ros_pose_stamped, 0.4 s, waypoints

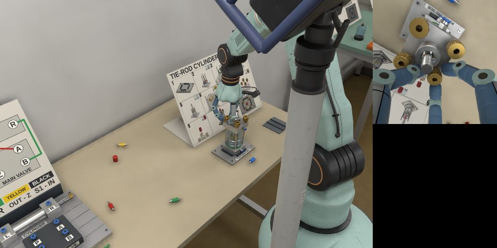R 430 -78 157, 0 0 -100, -16 99 0, 24, tips 0 -20 146, 17 9 146, -17 11 146. Base. Camera -307 653 916, 64 -47 -61, -60 -80 0
pose: {position: {x: 0.4300, y: -0.0783, z: 0.1572}, orientation: {x: 0.078, y: -0.997, z: -0.002, w: 0.000}}
gripper: {position: 0.0237}
thumb: {thumb_x: 0.0000, thumb_y: -0.0201, thumb_z: 0.1461}
index: {index_x: 0.0172, index_y: 0.0092, index_z: 0.1457}
middle: {middle_x: -0.0168, middle_y: 0.0106, middle_z: 0.1455}
base: {forward: 0.0000, left: 0.0000, turn_left: 0.000}

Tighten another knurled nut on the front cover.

pose: {position: {x: 0.4299, y: -0.0783, z: 0.1592}, orientation: {x: 0.161, y: -0.987, z: -0.002, w: 0.000}}
gripper: {position: 0.0273}
thumb: {thumb_x: 0.0000, thumb_y: -0.0218, thumb_z: 0.1464}
index: {index_x: 0.0188, index_y: 0.0110, index_z: 0.1466}
middle: {middle_x: -0.0187, middle_y: 0.0108, middle_z: 0.1461}
base: {forward: -0.0001, left: 0.0000, turn_left: 0.000}
